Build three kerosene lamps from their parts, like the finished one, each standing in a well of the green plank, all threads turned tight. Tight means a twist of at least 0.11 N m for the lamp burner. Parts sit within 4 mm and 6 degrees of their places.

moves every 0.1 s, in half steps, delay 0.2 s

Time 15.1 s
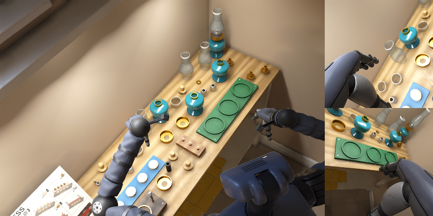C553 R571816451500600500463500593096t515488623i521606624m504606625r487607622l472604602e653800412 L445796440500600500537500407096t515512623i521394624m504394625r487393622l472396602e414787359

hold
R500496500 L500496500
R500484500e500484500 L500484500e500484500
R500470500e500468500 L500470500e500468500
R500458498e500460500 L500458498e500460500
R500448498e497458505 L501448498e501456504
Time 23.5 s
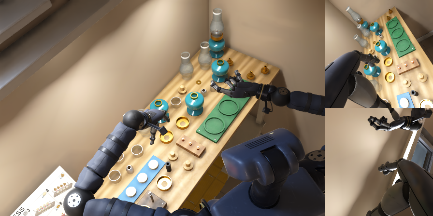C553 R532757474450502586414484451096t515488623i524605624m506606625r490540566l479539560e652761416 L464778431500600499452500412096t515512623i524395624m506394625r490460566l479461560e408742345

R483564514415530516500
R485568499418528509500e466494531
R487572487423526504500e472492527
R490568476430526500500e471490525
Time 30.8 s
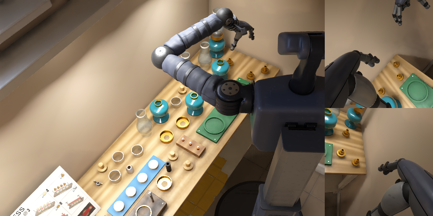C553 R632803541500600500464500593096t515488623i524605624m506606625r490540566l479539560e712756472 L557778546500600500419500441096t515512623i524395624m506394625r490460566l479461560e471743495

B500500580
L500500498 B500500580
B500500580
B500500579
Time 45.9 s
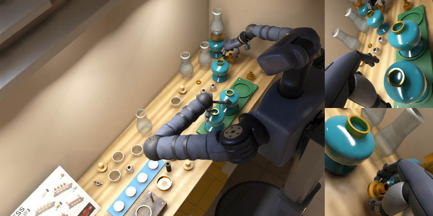C553 R558856603500600500401500517037t515521624i523573625m506574625r490540558l479540553e623777542 L514835495498600500488499401096t515512623i523394624m506394625r490459565l478461559e460778410

R495410462498462500500 L417532515502492500500
R494424442500462500500 L423542514500492500500
R490438422500462500500i500492499r499502499l500501499 L431552514500492500500
R487454411498464499500e534474498 L447558510502492500500
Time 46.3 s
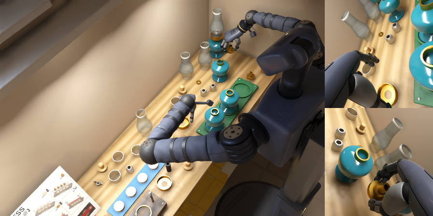C553 R557836596500600501401500487037t515521624i523573625m506574625r490541556l479541551e629767545 L495841499499600500494500400096t515512623i523394624m506394625r490460566l478461559e457775405

R486468405498464499500e526478498 L465556506502492500500
R487478400498462500500 L480546503500492500500
R487484400498462500500 L492534502500494500500
R487490400498462500500 L498518500502496500500
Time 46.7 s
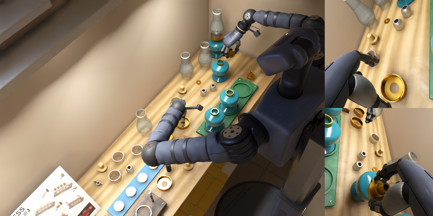C553 R554826576500600501408501460037t515521624i524573625m506574625r490543556l478542551e637762545 L485853501500600500500500400096t515512623i523394624m506394625r490460566l479461559e459778405

R486492398498462500500 L500506500
R486494398498464500500
R484494399498464499500e489496505
R484496399500462498500
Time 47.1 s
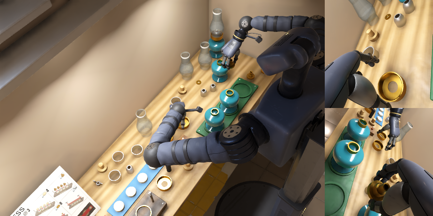C553 R551824554500600501424500435037t515521624i524573625m506574625r490543556l478542551e639761544 L484857501500600500503500400096t515512623i523394624m506394625r490460566l479461559e460781405

R485496403500462500500
R489498412498464500500
R490500424498464500500
R493500444498462500500
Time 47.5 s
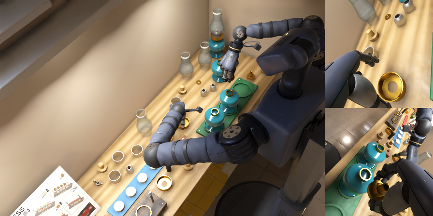C553 R548823532500600501446501416037t515521624i524573625m506574625r490543556l478542551e636762545 L484857501500600500503500400096t515512623i523394624m506394625r490460566l479461559e460781405

R495500460500458500500
R497500478500442500500t502516497i498492498
R499500494500422500500e426500507
R498498500500412498500
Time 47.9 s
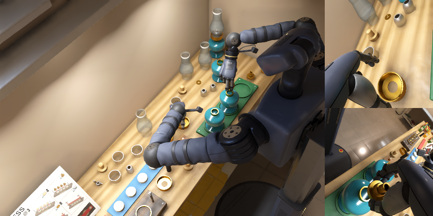C553 R547823521500600501476501403037t515521624i524573625m506574625r490543556l478542551e628764546 L484857501500600500503500400096t515512623i523394624m506394625r490460566l479461559e460781405

R498498500500412498500
R500500500500412500500
R500500500500410500500e429494494
R500498500500410500500e434470497
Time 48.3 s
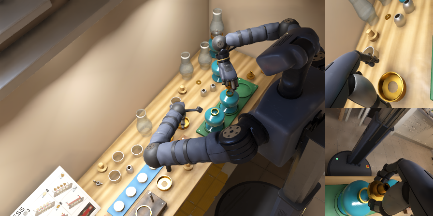C553 R546823520500600500541500409037t515521624i523573625m506574625r490543556l478542551e612765547 L484857501500600500503500400096t515512623i523394624m506394625r490460566l479461559e460781405

R500498498502412500500e434442499
R500498498502412500500e436432497
R500498500500418498500e447436494
R500498500500450498500
